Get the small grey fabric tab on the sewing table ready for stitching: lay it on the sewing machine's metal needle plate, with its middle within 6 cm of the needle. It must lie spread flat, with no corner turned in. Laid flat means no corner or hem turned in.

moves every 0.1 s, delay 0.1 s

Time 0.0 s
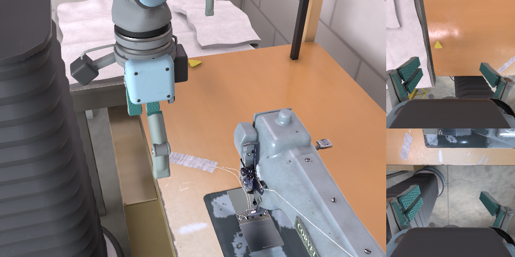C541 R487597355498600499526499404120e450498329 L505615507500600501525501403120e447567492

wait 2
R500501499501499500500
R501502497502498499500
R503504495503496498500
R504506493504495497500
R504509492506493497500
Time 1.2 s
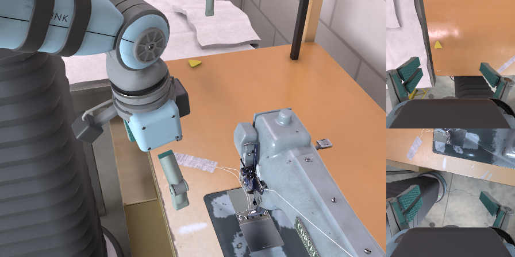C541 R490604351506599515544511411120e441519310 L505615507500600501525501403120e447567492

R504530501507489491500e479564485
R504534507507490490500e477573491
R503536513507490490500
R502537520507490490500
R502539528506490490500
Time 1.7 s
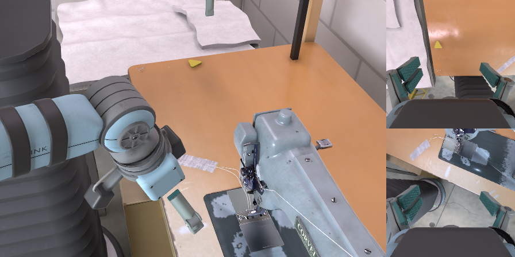C541 R493622354517593533564515425120e430554303 L505615507500600501525501403120e447567492

R502536535506491491500
R501535543506491492500
R500531549506491492500
R499526553505491493500
R498520555505492494500
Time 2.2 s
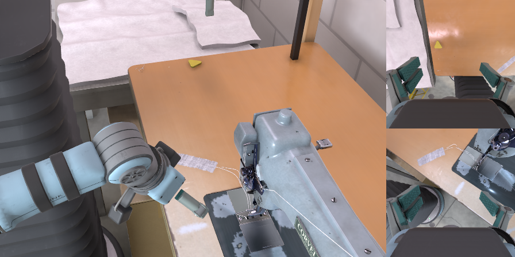C541 R493640375523585547578512439120e423591320 L505615507500600501525501403120e447567492

R497516557505492494500
R496511554505492495500
R496506550504492496500
R496503546504493497500
R497500539504494497500
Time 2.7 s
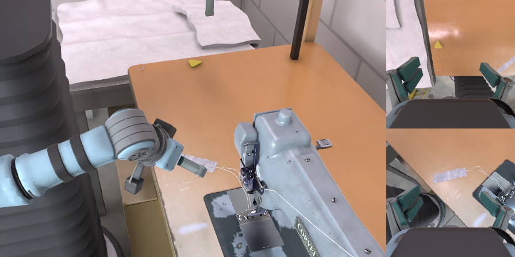C541 R491647403523579557587509452120e420609347 L505615507500600501525501403120e447567492

R497499531503496498500
R497498523502497498500
R498498513501498499500
R499499505
hold
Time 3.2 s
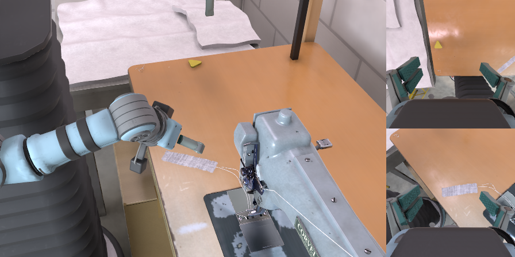C541 R490646415522576561590508458120e419612361 L505615507500600501525501403120e447567492

hold
R503503501501500500486
R507507504500500500471
R510513507
R513516509500500500471
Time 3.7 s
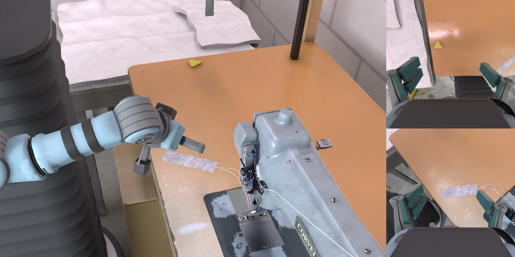C541 R492648417521576561590509458101e420612362 L505615507500600501525501403120e447567492

R513519509
R513520508
R510518506
R507515504499500499500
R504511501
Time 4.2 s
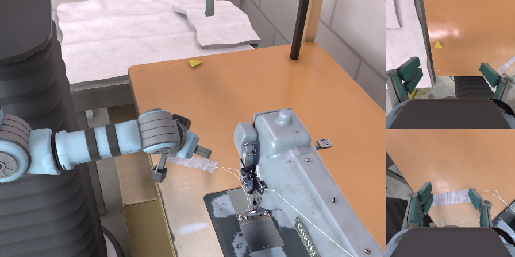C541 R498658421520576562591509459080e426612369 L505615507500600501525501403120e447567492

R502507500
R500503500500500500500
R500501500
hold
hold
hold
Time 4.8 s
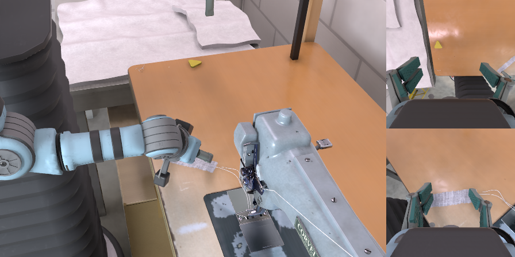C541 R499661421521576562591509459080e427611370 L505615507500600501525501403120e447567492

R500502500
R500504501
R499504501
R499504500
R499503499
R500502500
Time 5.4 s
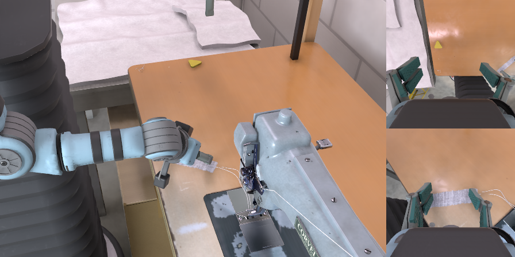C541 R499663421521576562591509459080e427611370 L505615507500600501525501403120e447567492

R500502500
R500502500
hold
R500501500
hold
R500500500
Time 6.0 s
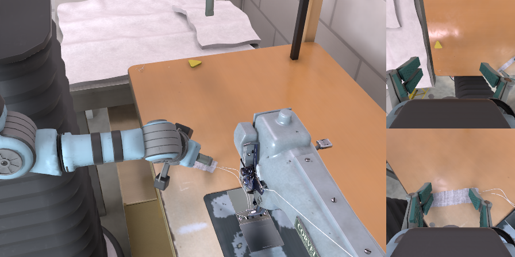C541 R499664421521576562591509459080e428611370 L505615507500600501525501403120e447567492

hold
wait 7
R500501499500501500500
R501501498500502500500
R502501497500503500500
R503501496500504500500
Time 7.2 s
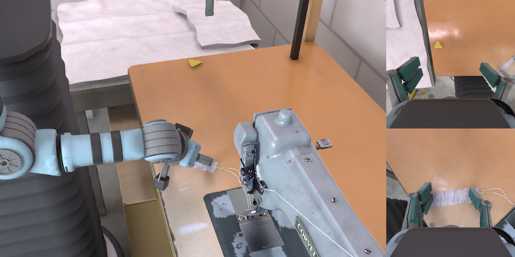C541 R499664421521576562590509458080e427611370 L505615507500600501525501403120e447567492

R503501495500505500500
R504501494499506500500
R504501493499506500500
R504501493500506500500
R504501493500507500500
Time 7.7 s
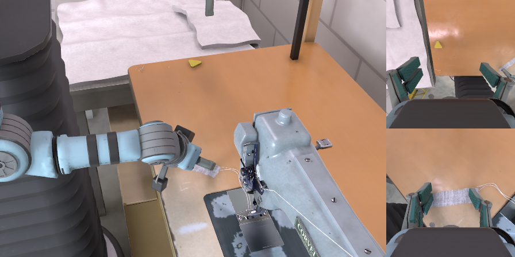C541 R501664419526576560587508451080e426612369 L505615507500600501525501403120e447567492

R504501493500507500500
R504501493500507500500
R504501494500506500500
R504501494500506500500
R503501495499505500500
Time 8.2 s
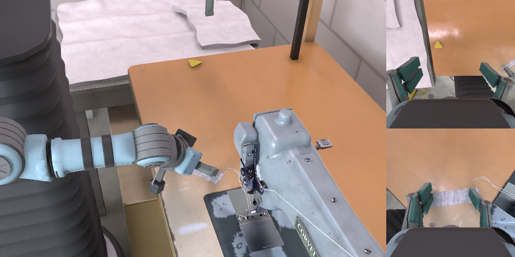C541 R503664415533576556580509441080e424612367 L505615507500600501525501403120e447567492

R501501497499503500500
R500501499
hold
hold
R501501499500501500500
R502501497500503500500
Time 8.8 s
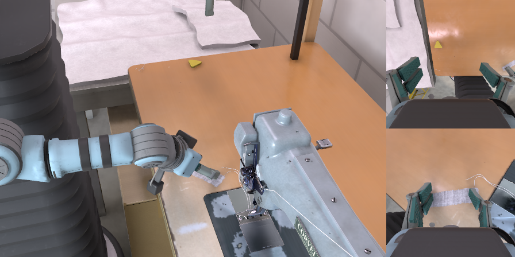C541 R504664414536576554577508437080e423612367 L505615507500600501525501403120e447567492

R503501495500505500500
R504501494500506500500
R504501494500507500500
R504501494500508500500
R504501494500508500500
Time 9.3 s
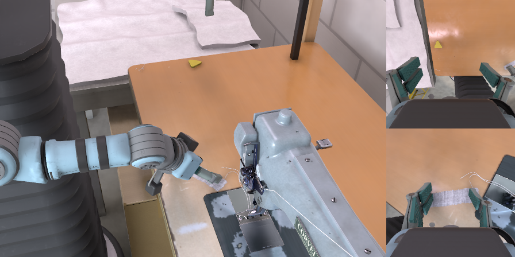C541 R505664411541576551571509430080e422612367 L505615507500600501525501403120e447567492

R503501493500508500500
R503501493499508500500
R504501493499508500500
R504501494500508500500
R504501494500507500500
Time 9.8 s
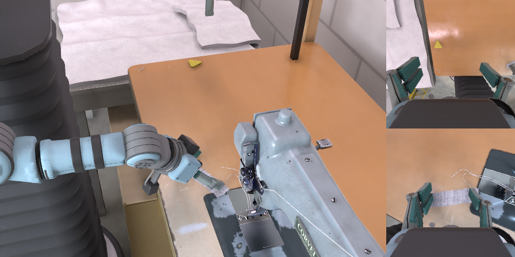C541 R507664407548576544560508421080e420613367 L505615507500600501525501403120e447567492

R503501495500506500500
hold
hold
hold
R500500500499500500500
R500500500498500499500
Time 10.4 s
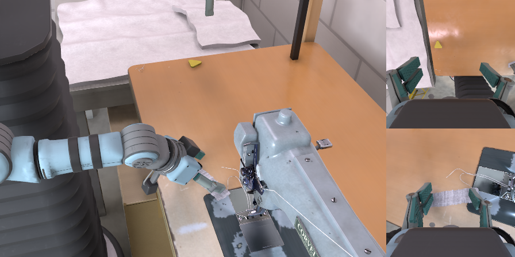C541 R508664406551576541555509417080e419613367 L505615507500600501525501403120e447567492

R500500500498500498500
R499500500498500498500
R499500500498501499500
R499501500498502499500
R499501499499504499500
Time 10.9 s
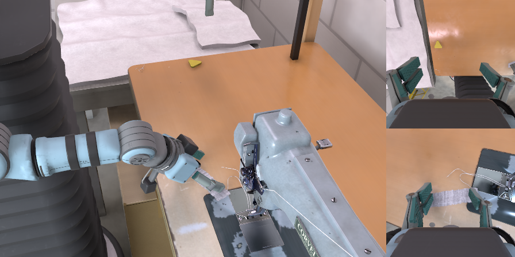C541 R508663406552576539555505416080e418613368 L505615507500600501525501403120e447567492

R499501499500506500500
R498501499500507500500
R498501498499507500500
R498501498499507500500
R499501499499505500500
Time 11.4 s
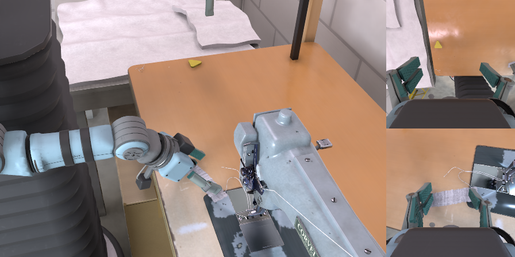C541 R507663405557576532545504411081e415614370 L505615507500600501525501403120e447567492

R499501499500503500500
R499501500500502500500
R500501500
hold
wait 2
R500501500501500501500
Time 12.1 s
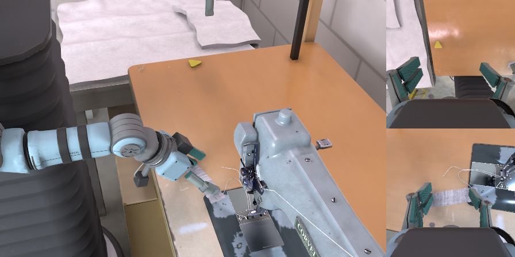C541 R507663405558576530541505409080e413614372 L505615507500600501525501403120e447567492

R500502499502500501500
R501502499502500501500
R501501499502500501500
R501500498501501500500
R502500496500502499500
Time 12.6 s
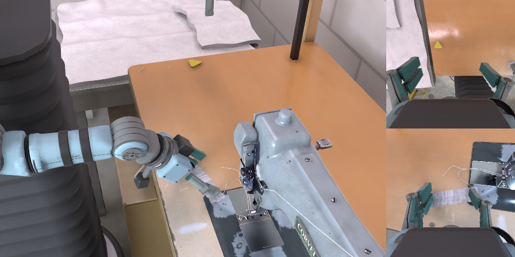C541 R507664404557576533541509409080e414614370 L505615507500600501525501403120e447567492

R502500495500503499500
R503501493501505499500
R504501491501506499500
R504500490500506498500
R504500490500505498500
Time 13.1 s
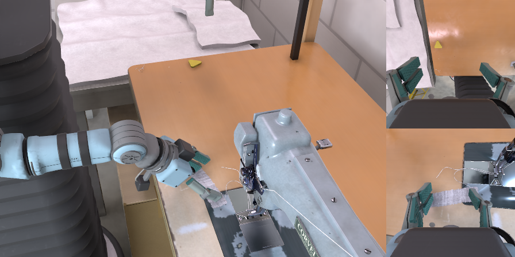C541 R508664401560574529534509406080e414614369 L505615507500600501525501403120e447567492

R504501490501505498500
R504501491501505498500
R504500490501505498500
R505500490500505498500
R505501490500504497500
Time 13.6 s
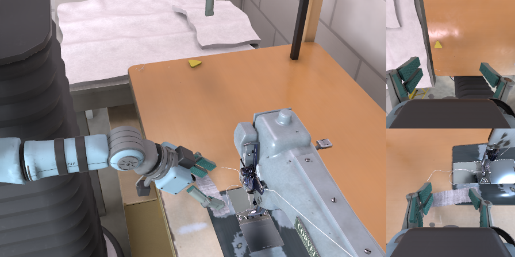C541 R510664395565572525526510404080e413614367 L505615507500600501525501403120e447567492

R504501490501504497500
R503500490501504498500
R504500490500504498500
R505501490500503498500
R504501490500502498500
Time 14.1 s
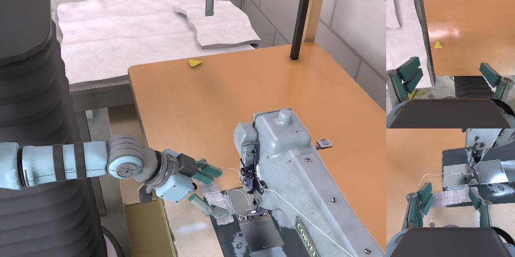C541 R513664390570568521520510402080e413613365 L505615507500600501525501403120e447567492

R503500490501502498500
R503501490500501497500
R504501490500501497500
R504500490500501498500
R504501490500501498500
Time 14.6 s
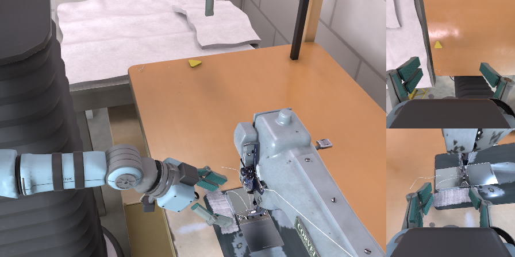C541 R515664385573565520518510402080e414613361 L505615507500600501525501403120e447567492

R505501490
R505500490500500499500
R506500491
R507501492
R508501493
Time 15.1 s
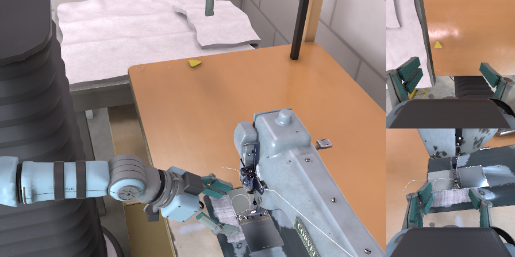C541 R517664380575563520518510402080e415612357 L505615507500600501525501403120e447567492

R508500494
R506500496
R504501498
hold
hold
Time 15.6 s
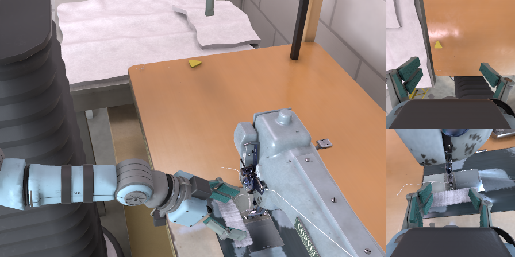C541 R521664378575563520518510402081e419611356 L505615507500600501525501403120e447567492

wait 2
R502500501
R503501501
R504501501
R504500501
R505500501
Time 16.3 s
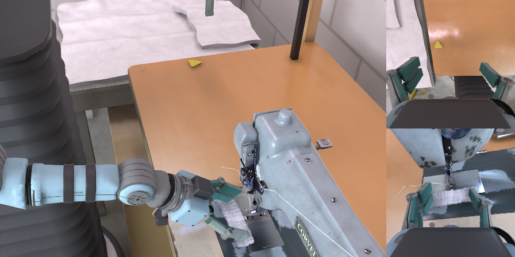C541 R521664378575563520518510402080e420611357 L505615507500600501525501403120e447567492

R506501501
R500500500
hold
hold
hold
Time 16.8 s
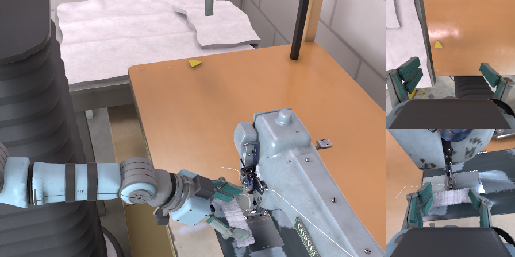C541 R522663378575564520517510402080e420611357 L505615507500600501525501403120e447567492

hold
hold
hold
R501500500
hold
R502500501
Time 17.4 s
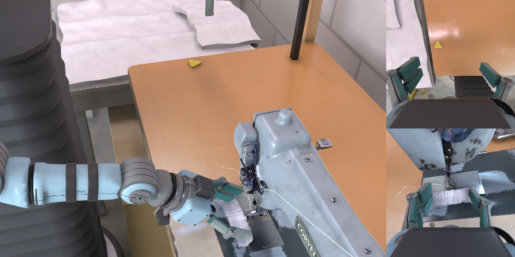C541 R522664378575564520517510402080e420611357 L505615507500600501525501403120e447567492

hold
R502500501
R502500500
R503500500
R503500501
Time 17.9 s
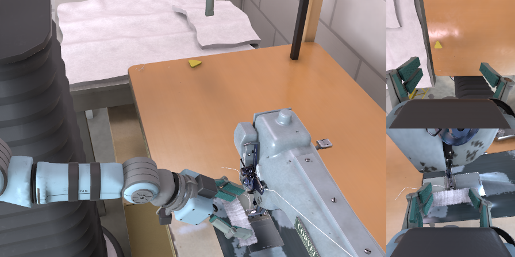C541 R523663379575564520518510402080e421611357 L505615507500600501525501403120e447567492

R503501501
R503501501
R503500501
R503500501
R503501500
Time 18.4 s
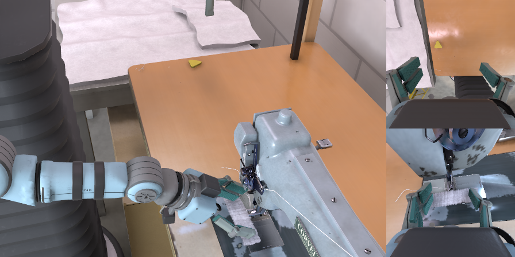C541 R525663379575564520518510402080e423611358 L505615507500600501525501403120e447567492

hold
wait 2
R500499500
R500498500
R500497500
R498496500501500500500
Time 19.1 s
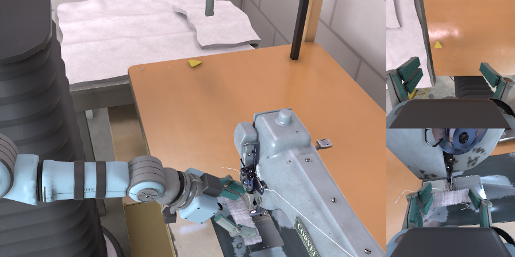C541 R525663379575564520518510402080e423611358 L505615507500600501525501403120e447567492

R493495501502500500500
R488496503502500500500
R485499505502500501500
R485500506
R488502504
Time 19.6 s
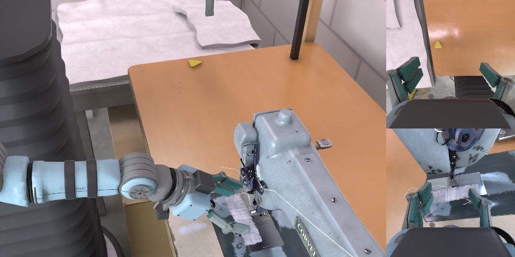C541 R521661380574564521517513402080e419611357 L505615507500600501525501403120e447567492

R492504502
R496503501
hold
hold
hold
R500501500
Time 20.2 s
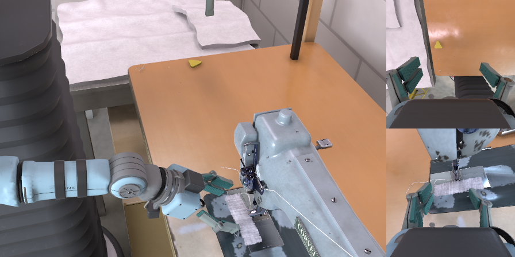C541 R517663382574564522517513402080e416612357 L505615507500600501525501403120e447567492

R500503500
hold
R500502500
hold
hold
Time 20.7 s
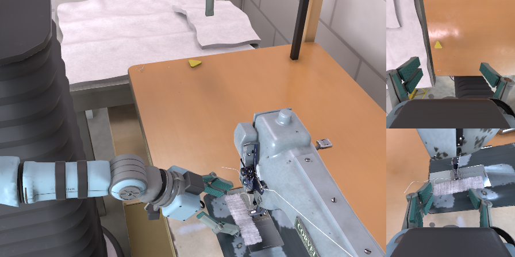C541 R517664381574564522517513402080e416612357 L505615507500600501525501403120e447567492

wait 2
R500501501
R499500502
R498500504501500500500
R497500506
R496501507
R495501508
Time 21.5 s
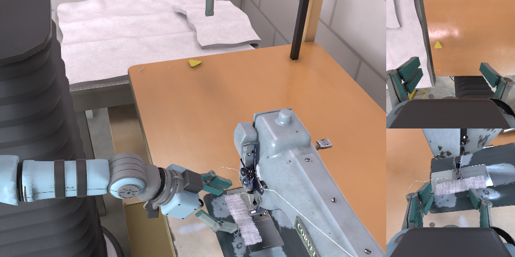C541 R517664383574563522517514402080e415612358 L505615507500600501525501403120e447567492

R495500509
R495500510
R496500509
R497501507
R498501504
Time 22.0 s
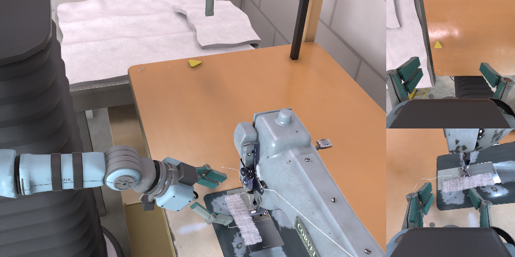C541 R514664387574563522517514402080e413613362 L505615507500600501525501403120e447567492

hold
hold
hold
R499500501
R498500503500499500500
R497500506500498500500
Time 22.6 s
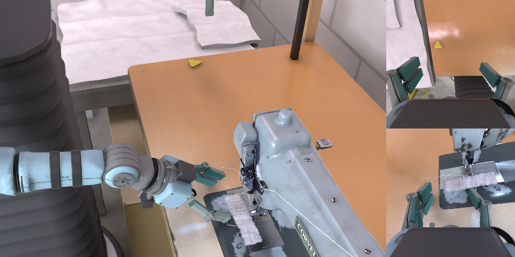C541 R513664389574563522517513402080e412613363 L505615507500600501525501403120e447567492

R496500509500497500500
R495500511501497501500
R495500512501496501500
R495500513500496500500
R495501513500496500500
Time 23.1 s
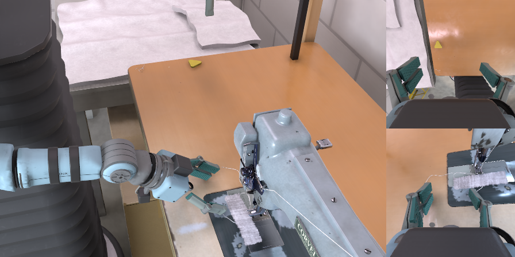C541 R511664394572564526523514404080e411613365 L505615507500600501525501403120e447567492

R494501513500496500500
R494500513501496500500
R495500513501495500500
R495500514501495500500
R496501514500495500500
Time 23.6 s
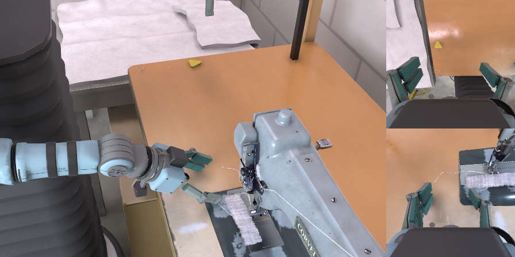C541 R508664401571563531530513406080e409614368 L505615507500600501525501403120e447567492

R496500514500495500500
R496500514501495501500
R496500514501495501500
R497500513500495500500
R497500513500495500500
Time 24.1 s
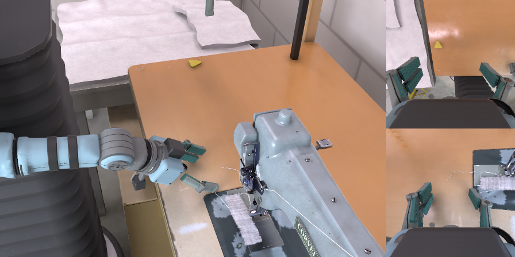C541 R506664408568564537538513408080e409614371 L505615507500600501525501403120e447567492

R497500514501495500500
R496500514501495501500
R496500513500495501500
R497500513500495500500
R498500514501495500500
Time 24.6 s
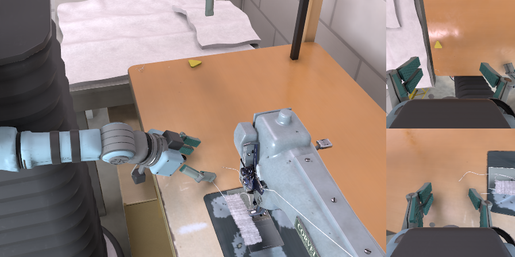C541 R504664415564564542545513412080e409614375 L505615507500600501525501403120e447567492

R498500514501495500500
R498500514500495500500
R497500513500495500500
R498500512501495500500
R499500509501496501500
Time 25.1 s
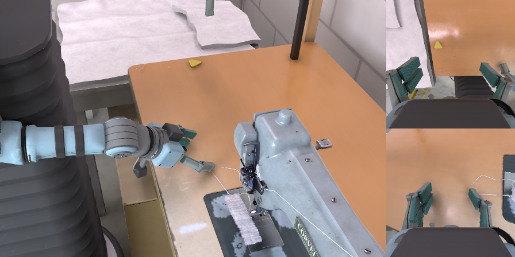C541 R503664422561564548553513416080e410614378 L505615507500600501525501403120e447567492

R499500506500497501500
hold
hold
hold
R500498500
R500496500
